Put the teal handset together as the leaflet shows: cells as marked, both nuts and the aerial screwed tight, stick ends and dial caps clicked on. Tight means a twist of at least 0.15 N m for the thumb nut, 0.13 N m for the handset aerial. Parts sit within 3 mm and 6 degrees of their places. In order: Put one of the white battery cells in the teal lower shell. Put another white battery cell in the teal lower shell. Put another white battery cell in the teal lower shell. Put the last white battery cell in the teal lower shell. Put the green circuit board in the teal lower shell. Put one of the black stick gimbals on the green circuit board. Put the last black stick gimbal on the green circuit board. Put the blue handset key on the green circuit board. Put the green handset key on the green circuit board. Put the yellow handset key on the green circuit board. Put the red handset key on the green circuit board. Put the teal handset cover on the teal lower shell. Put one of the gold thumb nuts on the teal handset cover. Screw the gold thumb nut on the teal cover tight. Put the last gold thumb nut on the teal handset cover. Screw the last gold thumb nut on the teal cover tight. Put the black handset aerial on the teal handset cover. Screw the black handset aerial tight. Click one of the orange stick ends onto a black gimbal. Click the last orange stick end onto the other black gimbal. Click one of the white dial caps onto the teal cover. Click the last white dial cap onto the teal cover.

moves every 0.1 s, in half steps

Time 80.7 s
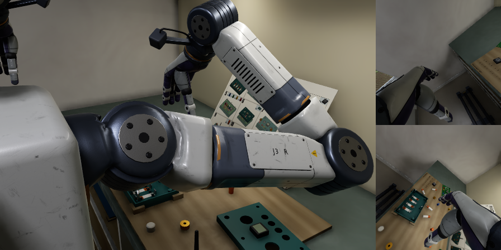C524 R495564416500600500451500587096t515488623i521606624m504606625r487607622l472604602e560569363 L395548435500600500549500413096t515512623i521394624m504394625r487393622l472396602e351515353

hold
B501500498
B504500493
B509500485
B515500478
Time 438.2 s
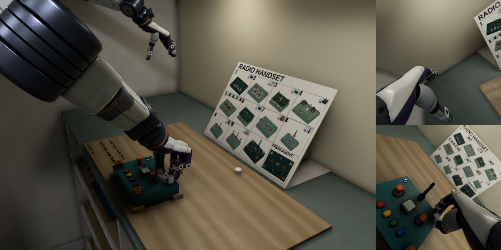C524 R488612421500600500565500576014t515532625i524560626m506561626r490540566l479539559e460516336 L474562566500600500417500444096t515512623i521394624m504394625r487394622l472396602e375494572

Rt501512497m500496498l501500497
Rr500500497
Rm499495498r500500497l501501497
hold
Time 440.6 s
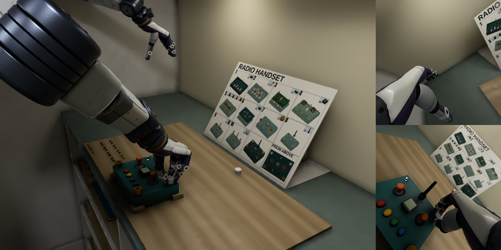C524 R488613421500600500565500576010t516534624i524558625m505559624r490543556l478542551e460517336 L474562566500600500417500444096t515512623i521394624m504394625r487394622l472396602e375494572

R501496502
hold
Rt500522492i498491497m500491497
Rt501524491i498490496m500490496
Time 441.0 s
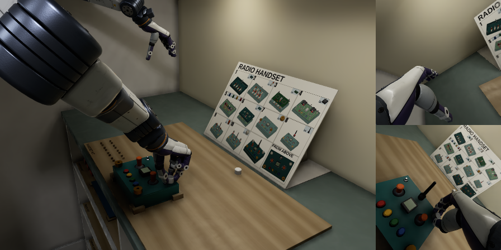C524 R488613421500600500565500576010t516534624i524558625m505560625r490543556l478542551e460517336 L475562566500600500417500444096t515512623i521394624m504394625r487394622l472396602e375494572

Rt500518494i498493497m500493497
Rt501520493i498492497m500491496
Rt501523492i498491497m500490496
Rt501525490i498490496m500489495
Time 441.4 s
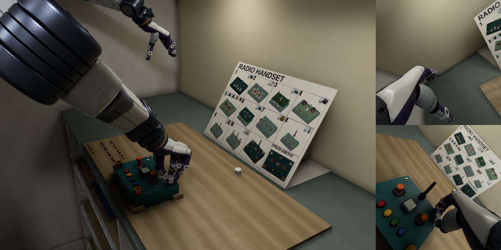C524 R488613421500600500565500576010t515534624i524558625m505560625r490543556l478542551e460517336 L474562566500600500417500444096t515512623i521394624m504394625r487394622l472396602e375494572

Rt500513496i499495498m500494498
Rt500499500i499500500m500499500
Rt500497500i500502500m500502500
Rt500496500i500504500m500504500
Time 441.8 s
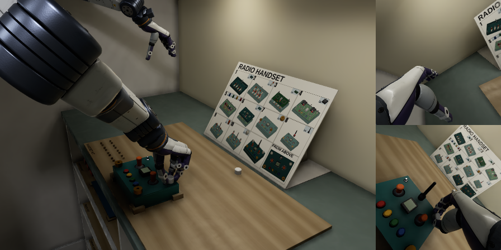C524 R488612421500600500565500576014t515531625i524559625m505561625r490543556l478542551e460517336 L474562566500600500417500444096t515512623i521394624m504394625r487394622l472396602e375494572

Rt500495500i500507500m500507500r500499502l500499501
Rt501495499i500507500m501506500r500497503l501498505
R499494498t501497499i500504500m501503500r500498506l500499503
R499488498500502500500t500499500m501500500r500499504l501498505
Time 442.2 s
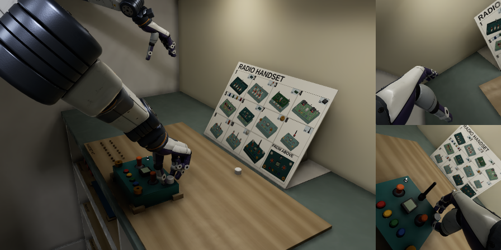C524 R488612421500600500565500576026t515526624i524566625m506567625r490540560l478540554e460517336 L474562566500600500417500444096t515512623i521394624m504394625r487394622l472396602e375494572

R499480498t500501500l501499504
R497480497r500500502
R497480497t500501500r500500502l500500502
R499486496r500500502l500500502
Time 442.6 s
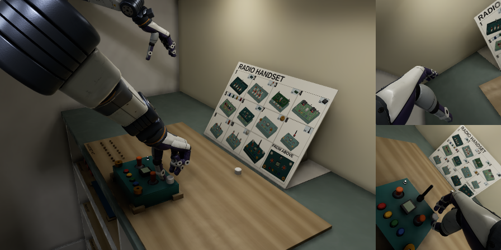C524 R488609421500600500566500575025t515527624i524566625m506567625r490540563l479539558e460513335 L474562566500600500417500444096t515512623i521394624m504394625r487394622l472396602e375494572

Rr500500502
Rr500500502
hold
Rr500500501
hold
Rt500505500i500496500m500495500
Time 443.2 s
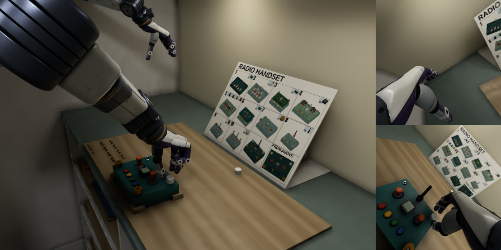C524 R488608420500600500566500575025t515527624i524566625m506567625r490540566l479539560e460512335 L474562566500600500417500444096t515512623i521394624m504394625r487394622l472396602e375494572

R500498500502500499500
Ri500496500m500495500
Rt500504500i500496500m500495500
Rt500504500i500496500m500495500
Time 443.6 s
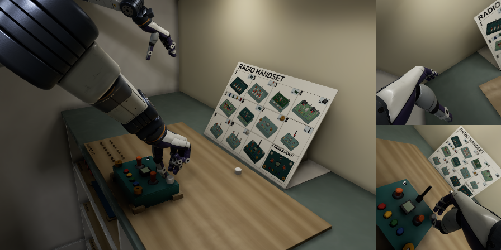C524 R488607420500600501566499575015t515532624i524562625m506561625r490540566l479539560e460512334 L474562566500600500417500444096t515512623i521394624m504394625r487394622l472396602e375494572

Rt500504500i500496500m500495500
Rt500504500i500496500m500495500
Rt500504500i500496500m500495500
Rt500504500i500495500m500495500
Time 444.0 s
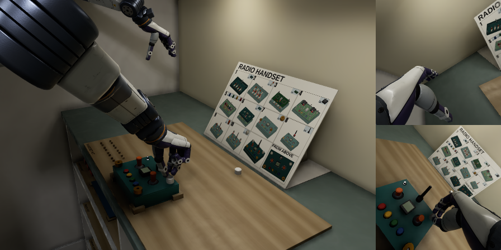C524 R488607420500600501566499576003t515537624i524557625m506554625r490540566l479539560e460512334 L474562566500600500417500444096t515512623i521394624m504394625r487394622l472396602e375494572

Rt500504500i500495500m500496500
Rt499504500i500495500
Rt500501500i500499500
Rt500506498i499497499m500497498r500500499l500500499
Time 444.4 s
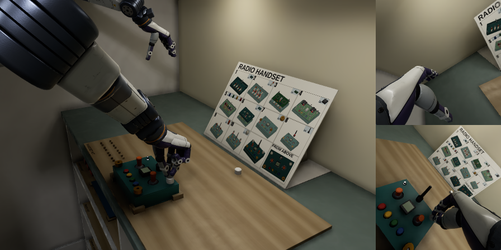C524 R488607420500600501566499576000t515540625i524552626m506551626r490540566l479539560e460512334 L474562566500600500417500444096t515512623i521394624m504394625r487394622l472396602e375494572

Rt501511496i498495498m499495497r500500497l501500497
R500502500t501512496i498494498m499494497
R501506502498498501500t500503499i500498499m500498499r500500497l501501497
R501510502r500500497l500500498
